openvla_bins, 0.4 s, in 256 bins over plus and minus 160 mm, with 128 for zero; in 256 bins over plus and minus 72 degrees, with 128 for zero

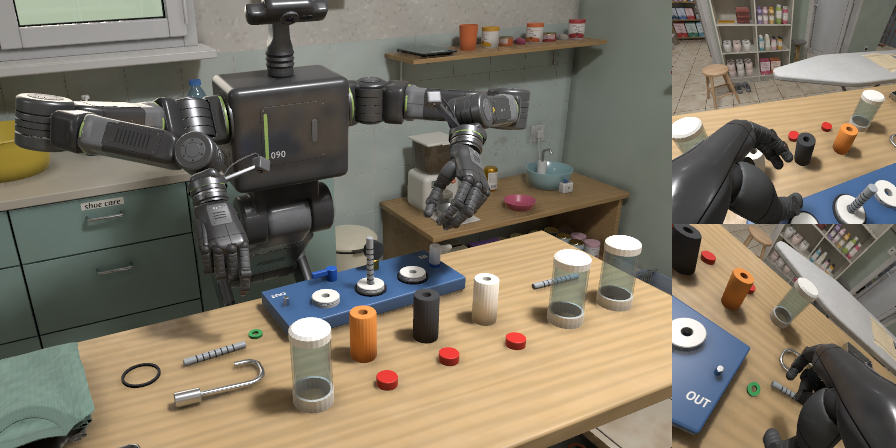R -166 98 1040, 3 92 38, 41 34 -85, 40, tips 15 9 116, 15 85 117, 6 43 74, -10 40 66, -21 39 60. L 178 -15 1090, -54 84 8, -41 -34 84, 35, tips 15 -22 124, 24 -72 125, 7 -72 125, -10 -40 66, -21 -39 60. Camera 576, -3 -92 -39

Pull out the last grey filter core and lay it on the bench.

167 112 157 128 131 129 107 128 128 128 128 128 128 128 128 128 128 128 128 128 128 128 88 130 121 117 119 150 95 128 128 128 128 128 128 128 128 128 128 128 128 128 128 128
